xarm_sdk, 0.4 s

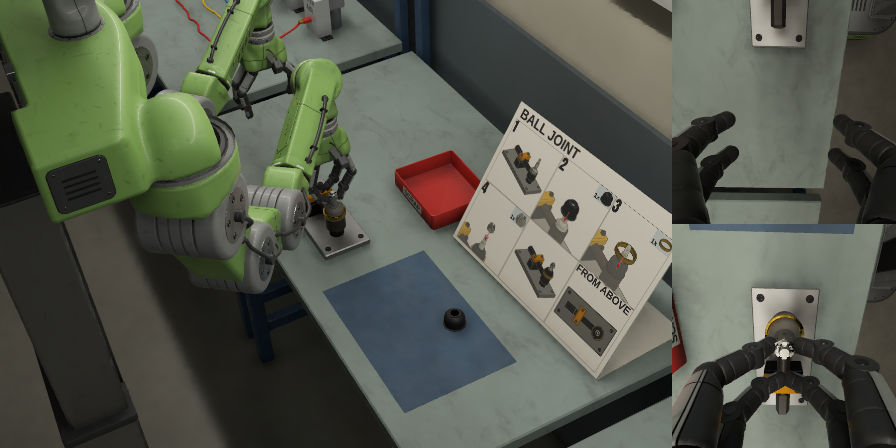R 425 222 111, 0 0 -100, -100 -5 0, 11, tips 19 -12 146, 18 15 145, -18 6 145, -18 -4 145. L 413 472 180, 0 -1 -100, -100 0 0, 90, tips 18 53 146, 18 -53 146, -18 -53 146, -18 53 146. Base. Camera -70 -1061 1260, 27 69 -67, 90 -43 -8
right.set_servo_cartesian([425.2, 222.4, 110.8, -179.7, 0.2, -87.0])
right.set_gripper_position(76)
right.move_thumb(19.0, -12.5, 146.3)
right.move_index(18.4, 14.7, 144.8)
right.move_middle(-18.4, 5.8, 145.1)
right.move_ring(-18.4, -4.4, 145.4)
left.set_servo_cartesian([413.1, 471.6, 179.9, 179.9, -0.3, -90.1])
left.set_gripper_position(603)
left.move_thumb(18.4, 52.6, 146.3)
left.move_index(18.4, -52.9, 146.3)
left.move_middle(-18.4, -52.9, 146.3)
left.move_ring(-18.4, 52.9, 146.3)
base.move(0.0, 0.0, 0.0)

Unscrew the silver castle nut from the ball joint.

right.set_servo_cartesian([418.4, 220.7, 110.9, -180.0, 0.0, -68.3])
right.set_gripper_position(0)
right.move_thumb(18.9, 3.7, 138.7)
right.move_index(18.4, -4.1, 136.2)
right.move_middle(-18.4, -14.7, 133.9)
right.move_ring(-18.4, 16.3, 133.6)
left.set_servo_cartesian([412.5, 471.5, 180.3, 179.9, -0.3, -90.1])
left.set_gripper_position(605)
left.move_index(18.4, -53.2, 146.3)
left.move_middle(-18.4, -53.2, 146.3)
left.move_ring(-18.4, 53.2, 146.3)
base.move(0.1, 0.0, 0.0)
